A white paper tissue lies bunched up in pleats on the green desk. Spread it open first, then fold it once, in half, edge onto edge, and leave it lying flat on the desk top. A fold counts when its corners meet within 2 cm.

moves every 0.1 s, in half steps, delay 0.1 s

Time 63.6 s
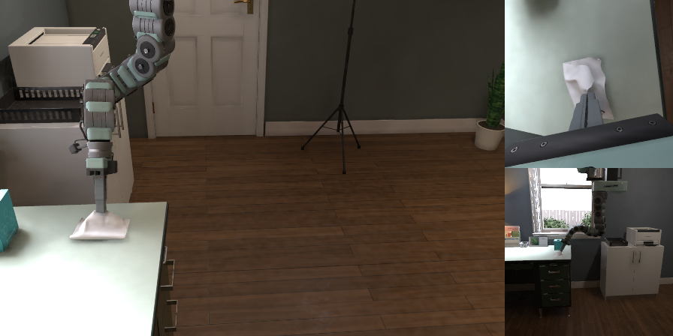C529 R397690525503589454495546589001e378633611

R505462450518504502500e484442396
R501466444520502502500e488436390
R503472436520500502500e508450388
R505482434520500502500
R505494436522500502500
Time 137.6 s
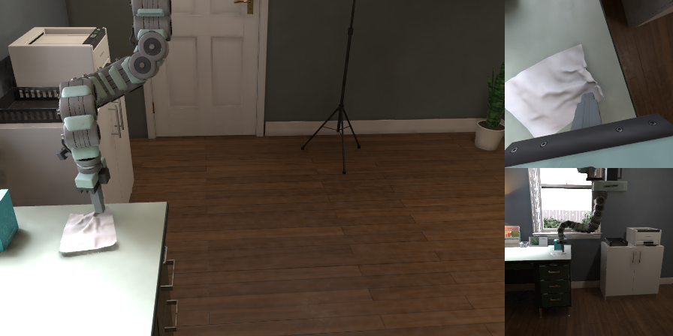C529 R394694531501599511507489599000e379621575

R510530504502506500500
R504528502
R500520500
R502512500498500500514
R502506504500500500510
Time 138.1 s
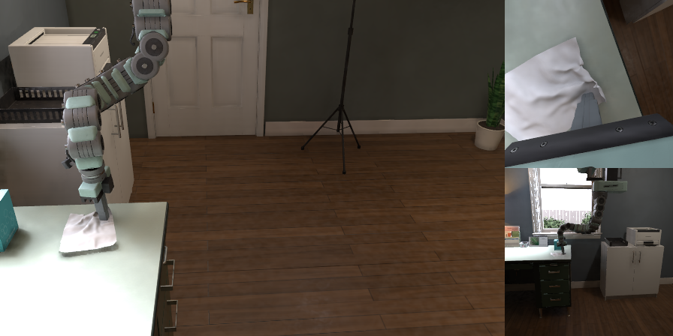C529 R396701532502599513510487599000e381625575

R500502508502500500518
R502500510
R502500512502500500526
R502500510
R502500510500500500522
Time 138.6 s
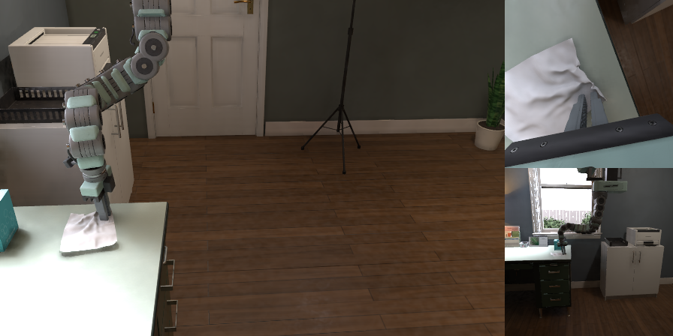C529 R396701534501599513511487599010e381625576

R500502510
R500502508
R500502504502500498500
hold
hold
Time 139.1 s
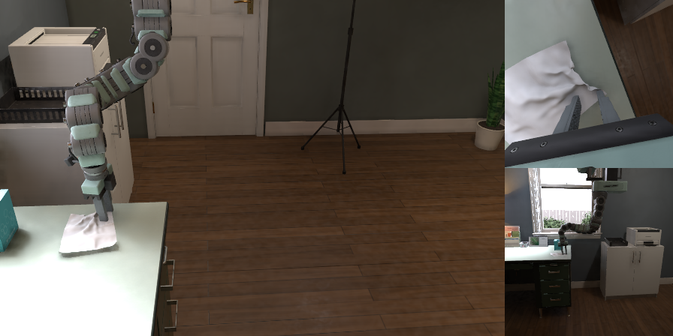C529 R396700535502599513510487599032e380625578

R498504502492500502504
R498506504486500502506
R498506506482500502500
R500506506484500500500
R502504506490500500500
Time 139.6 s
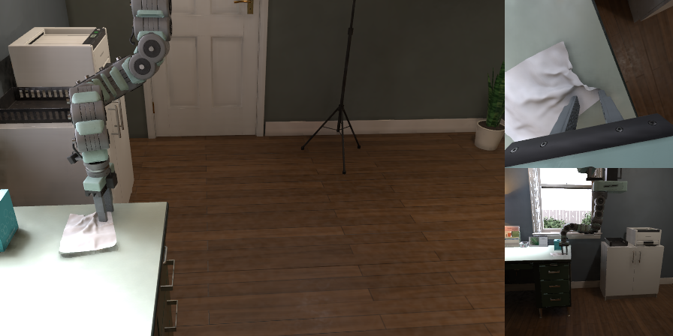C529 R396701536500600503510497599038e378626584

R500500502496502500504
R498484498500508498500
R492466498500516498506
R486460496500530500500
R482466496500546500507
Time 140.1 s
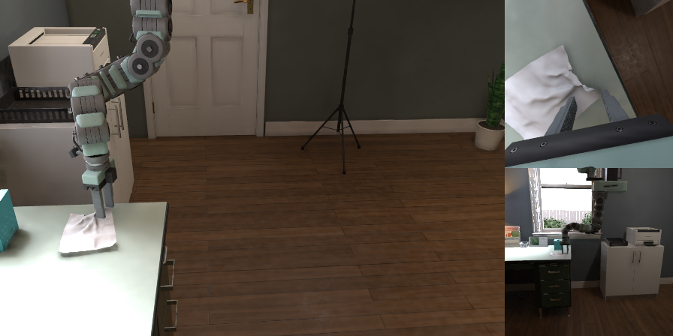C529 R395697536500600499519500598048e376625588

R480476496502558500500
R478488498502568500507e490492496
R478492496500572500500e486484498
R476492496500572500507e486484500
R478492494500570500500e490492498
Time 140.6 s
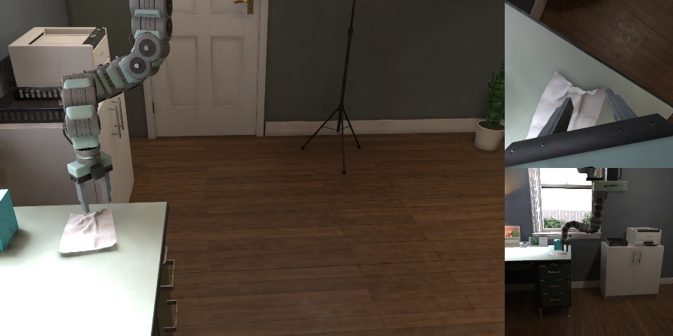C529 R390692536500600500564500576062e373622587

R478492494500568500503
R482494498500554500500
R486496498500536500500
R494498498500518500500
hold
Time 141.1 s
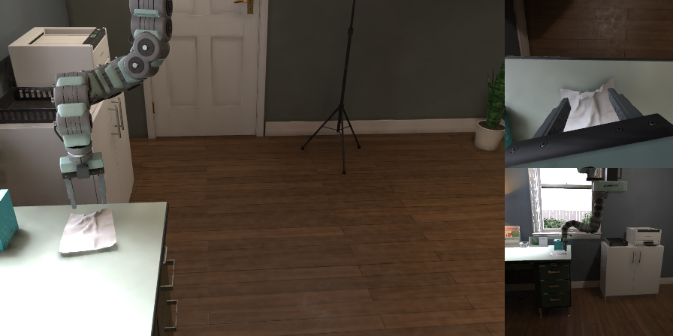C529 R385690535500600500595500532073e371621587

hold
hold
R500514502500502500505
R502526502500504500509
R502534500500504500500
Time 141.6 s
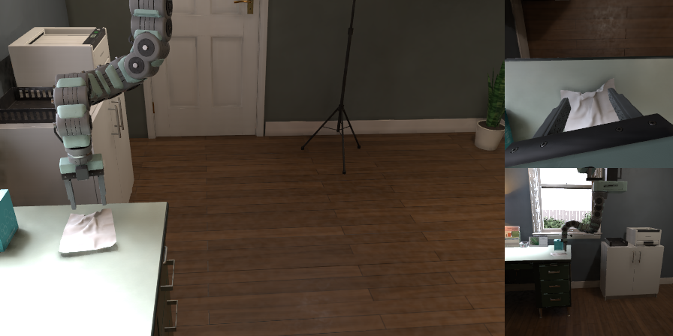C529 R385692535500600500595500530073e371622588

R502534498500504500500
R500532500
R500526502
R500520500
R500514500
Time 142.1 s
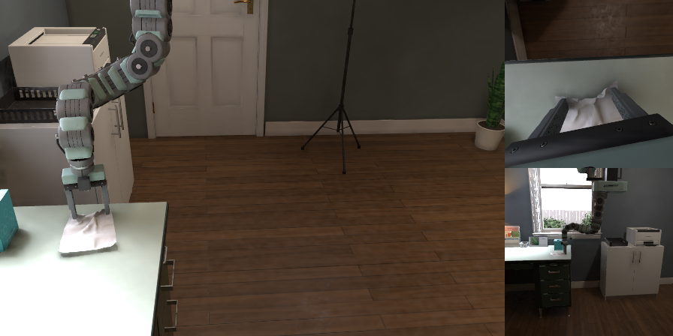C529 R385700535501600500596499528082e374626588

R500508500
R500504502500500500510
hold
hold
hold
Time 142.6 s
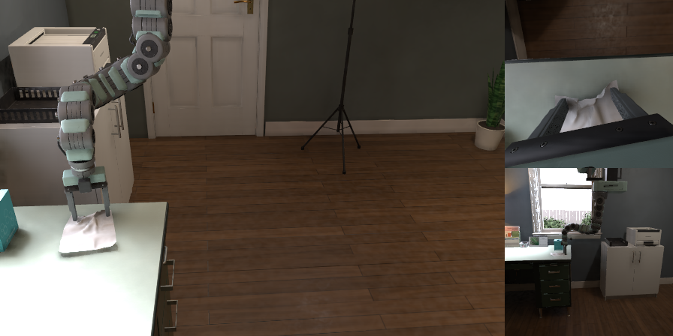C529 R385701535500600500596500528085e374627588

hold
hold
R500504502500500500509
hold
hold
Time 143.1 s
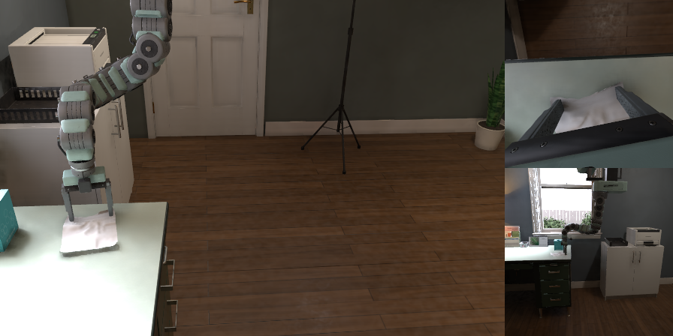C529 R385701535500600500596500528100e374627588

hold
R500504502500502500510
hold
hold
hold
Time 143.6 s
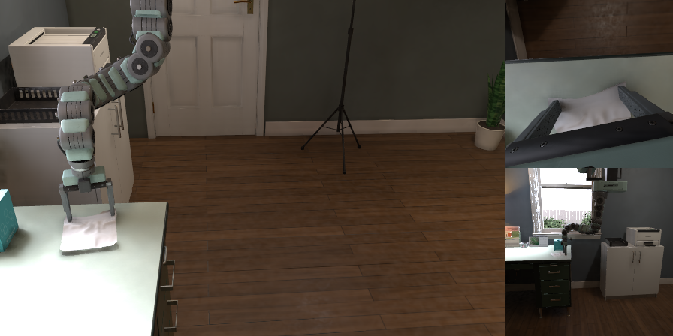C529 R385701534500600500596500528110e374627588

hold
hold
R500500502
R500488500
R500472494500498500490
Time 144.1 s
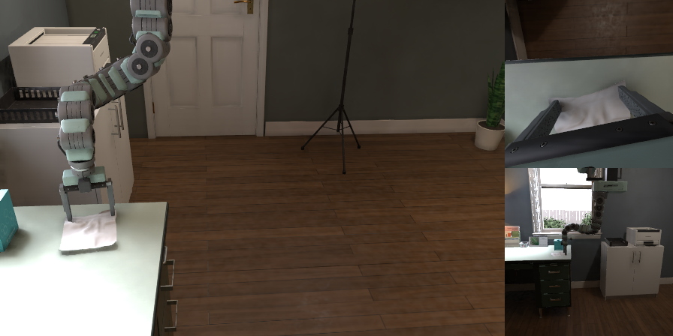C529 R385701535500600500596500527110e374627588

R500460478500488500487
R497456462498478500460
R495458440496462500460
R495466424494450500460
R497478416494446502460
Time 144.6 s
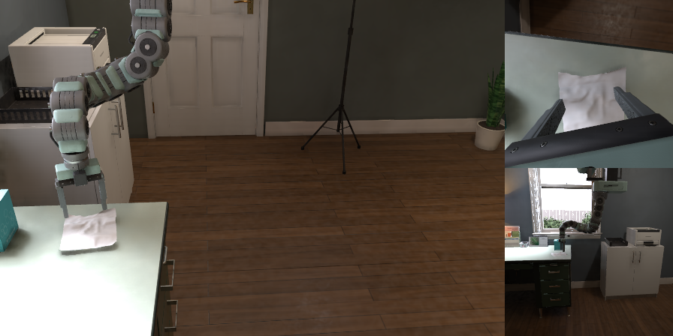C529 R384691525500600498588501547090e374622582

R497486416492446506460
R499494418494448510460
R499502424494450512460
R501502436494460510460
R499504460496474508460
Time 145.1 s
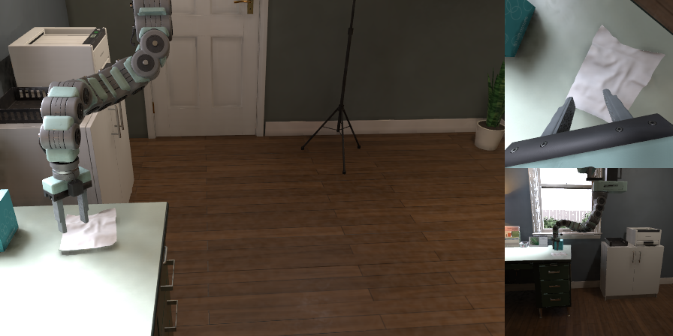C529 R384689504498600493557507582050e382618565

R500504482496486506466
hold
hold
R498500500
hold
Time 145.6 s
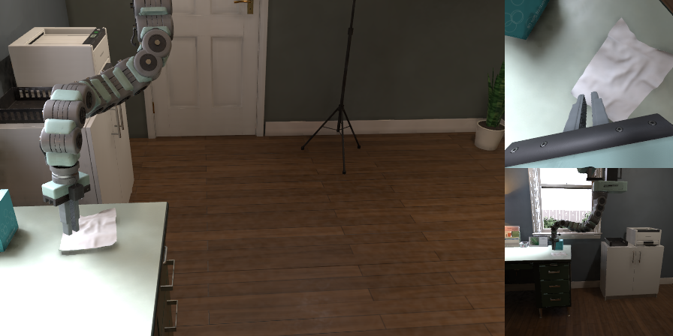C529 R384689500495599491549511586012e386618562

R496506498500496500500
R492514494500486500500
R488522490498478500500
R486526488498472502500
R488528488498474502500
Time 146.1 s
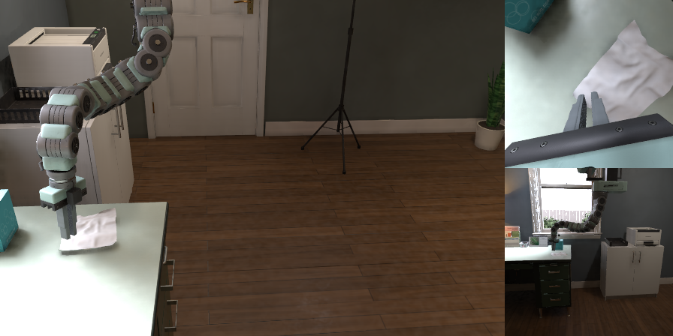C529 R382693499496599490539511591012e386619561

R492526490498480500500
R494526494498488500500
R498524496
R500520498
R500514500
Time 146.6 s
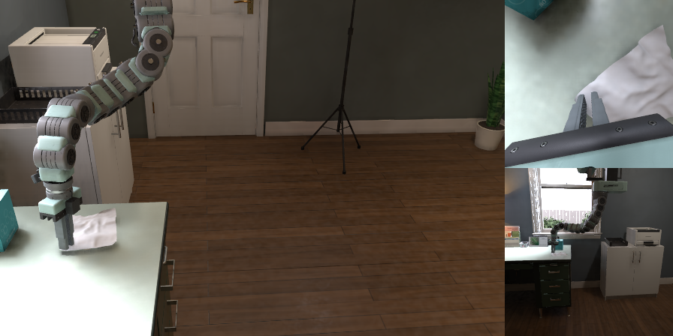C529 R380700497498599489527511596012e387623560

R500508500498500502508
R500502496
R498502494500500500516
R498502490502500498500
R498504492504500498513
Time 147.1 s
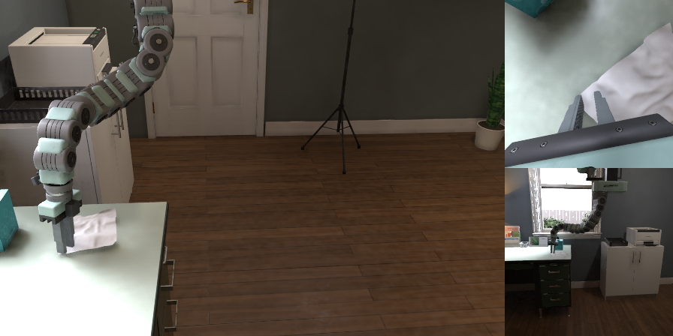C529 R380700496497599488527512595027e388624559

R498504494506500500500
R498506496508500500500
R498506498510502498500e527478466
R498506500510500498497
R500506502510500498490
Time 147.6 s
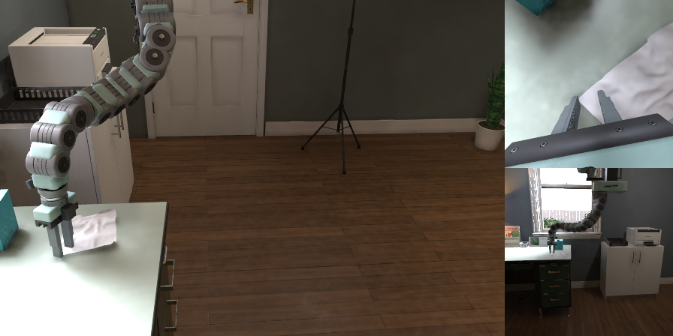C529 R379701494499600495528505596035e393620551

R502506504508500498490
R502506504506500500505
R500504502502500502510
R500504502500500500500
hold
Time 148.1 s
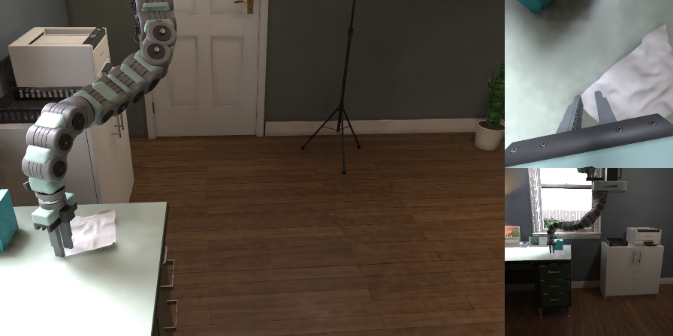C529 R379701494500600500528500596028e396616545

hold
hold
hold
R500504500500500500494
hold
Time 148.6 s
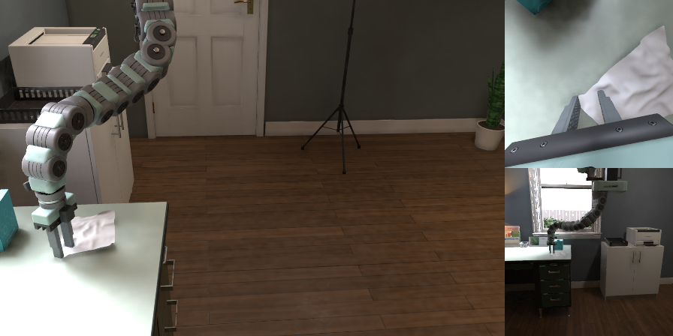C529 R379701494500600500527500596031e396616546

R502504502
R502504502500500500493
hold
hold
hold
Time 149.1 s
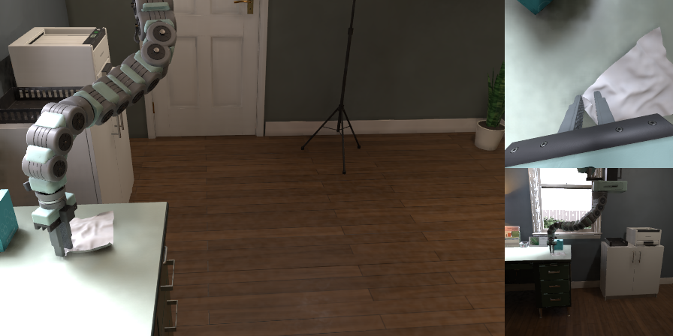C529 R379701494500600500527500596022e396616546

R500504502500500500497
hold
hold
hold
hold
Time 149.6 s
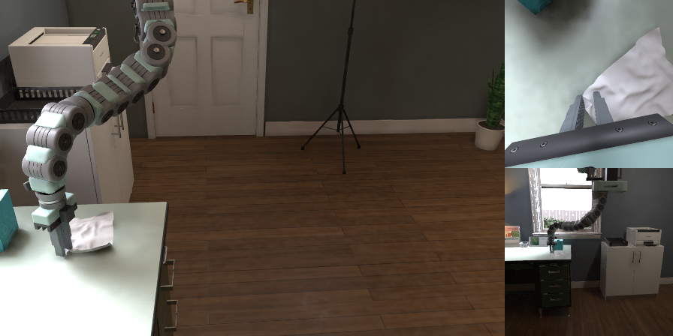C529 R379701494500600500527500596019e396617546

hold
hold
hold
hold
hold
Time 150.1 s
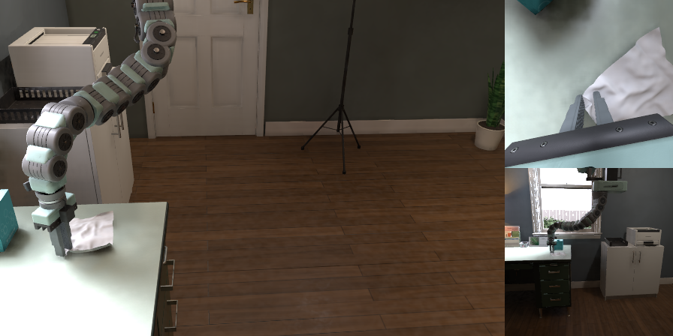C529 R379701494500600500527500596019e396617546

hold
hold
hold
hold
hold
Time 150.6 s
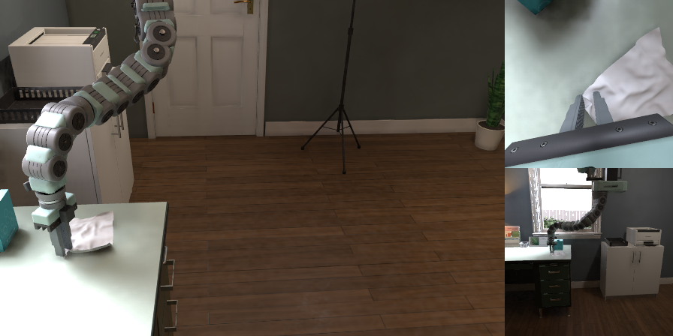C529 R379701494500600500527500596019e396617546

hold
hold
hold
hold
hold
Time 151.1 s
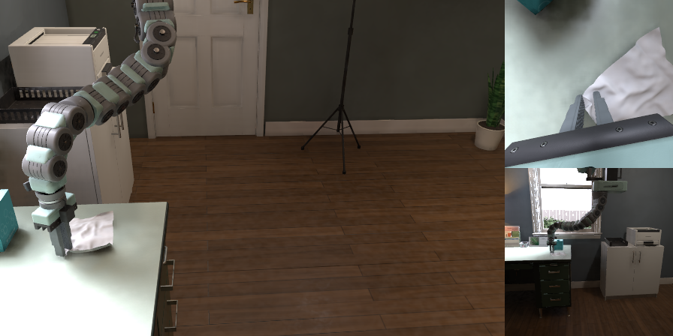C529 R379701494500600500527500596019e396617546

hold
hold
hold
hold
hold
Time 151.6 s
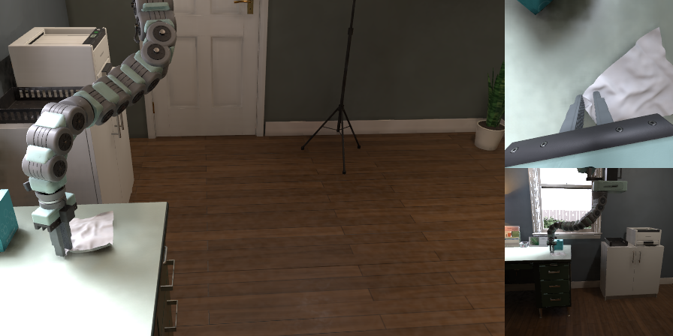C529 R379701494500600500527500596019e396616546

hold
hold
hold
hold
hold
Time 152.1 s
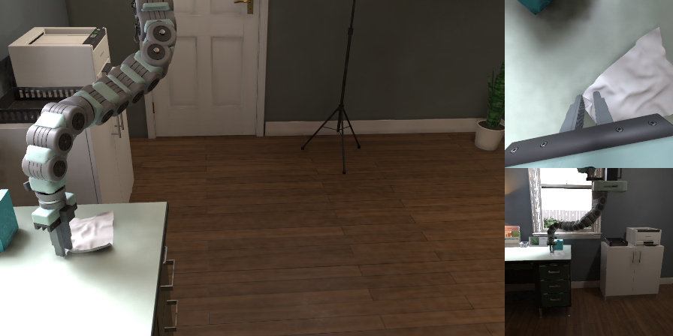C529 R379701494500600500527500596019e396617546

hold
hold
hold
hold
hold
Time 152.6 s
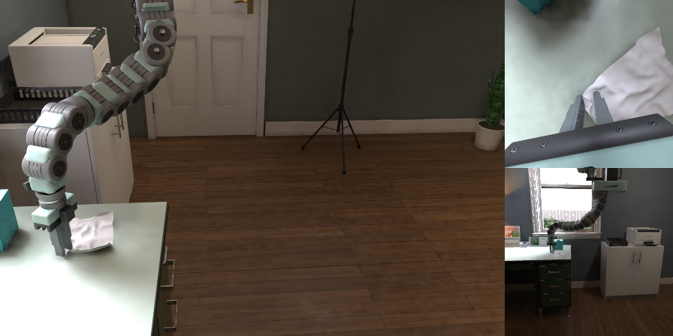C529 R379701494500600500527500596019e396617546

hold
hold
hold
hold
hold
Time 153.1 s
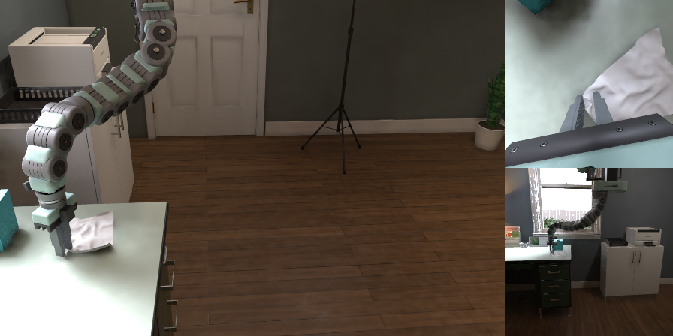C529 R379701494500600500527500596019e396617546

hold
hold
hold
hold
hold
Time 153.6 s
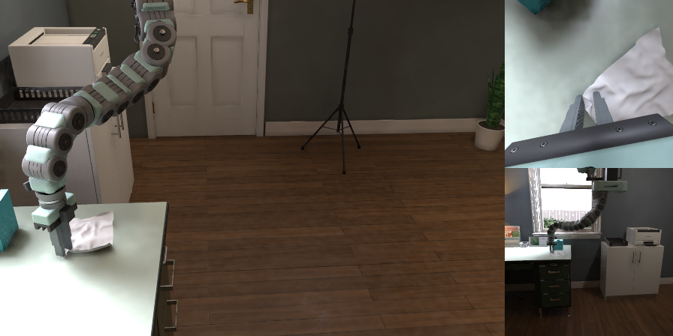C529 R379701494500600500527500596019e396617546

hold
hold
hold
hold
hold
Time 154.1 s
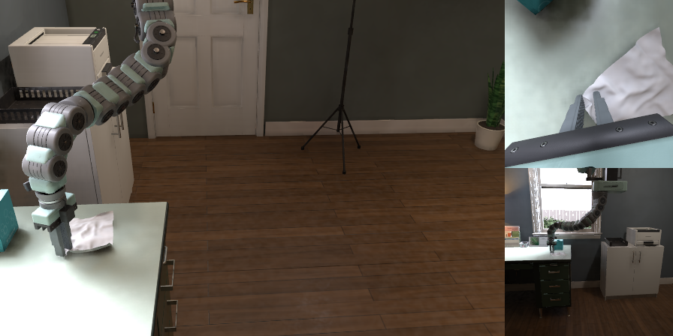C529 R379701494500600500527500596019e396617546

hold
hold
R500498502500500500506
R502490502
R504478502
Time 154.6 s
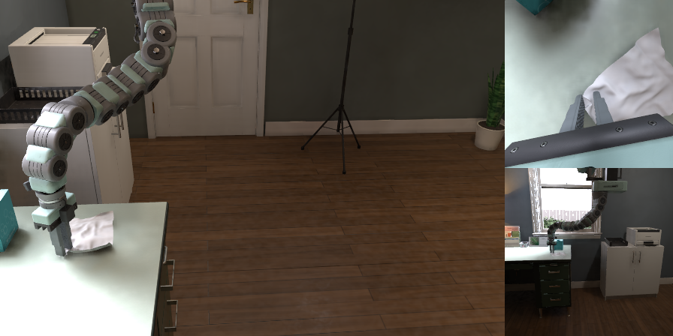C529 R379701495500600500527500596019e396617546

R506470502
R506466508
R506464510
R506470510
R508480506e500486502
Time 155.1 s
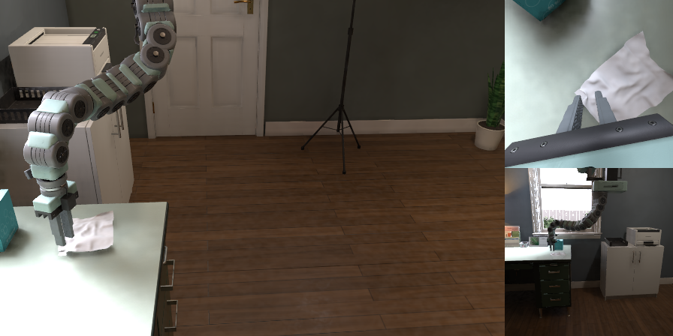C529 R381692496500600499527501596025e393615549

R504490502
hold
hold
R500500500
hold
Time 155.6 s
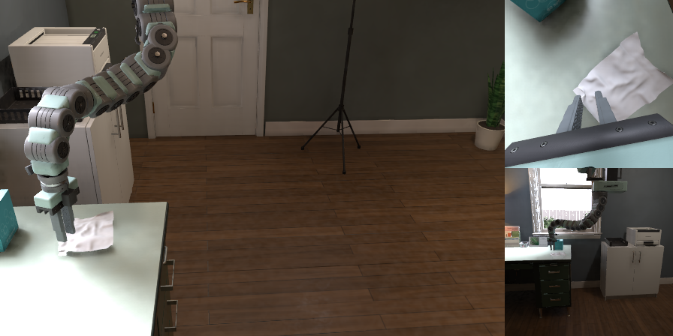C529 R382690497500600500527500596025e393613550

R506500502500492500503
R518500504498476498500
R532500508496460498495
R540500513494450498500
R546502515494444498492
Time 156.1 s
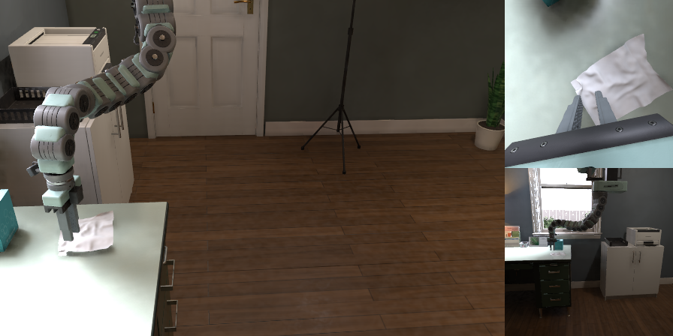C529 R386690497501600498507502600029e391615553

R548502515496440498500
R548502513496440498487
R546500513494442496500
R548498513494442496500
R546500513496444496500
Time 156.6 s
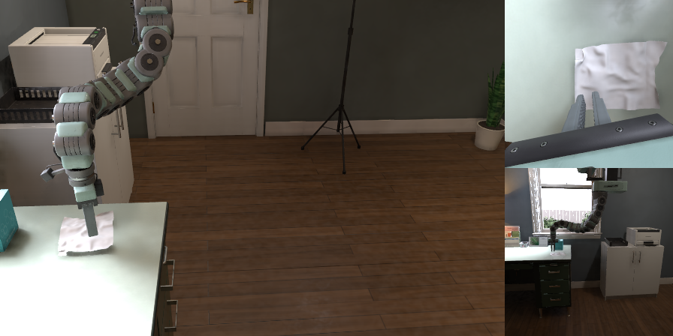C529 R399690501504600494455507589015e389619559

R540502511496452496497
R526502508496466498500
R516502506498480498500
R510500502500490498500
hold
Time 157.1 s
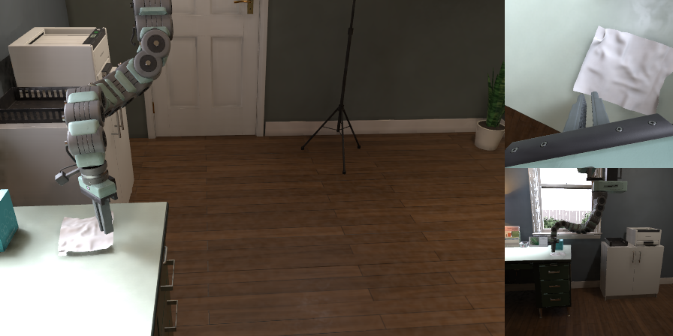C529 R407690504508599493429511569012e390622562

R500498498500500500500
hold
R500500500
hold
hold
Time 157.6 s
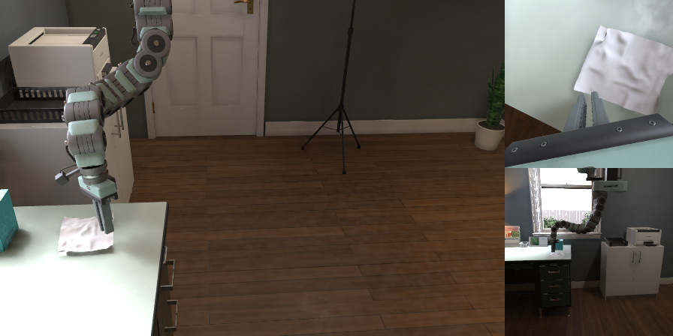C529 R407690504508599493428511569012e390622562

R500500500
hold
hold
R498508494
R494516486498502498500
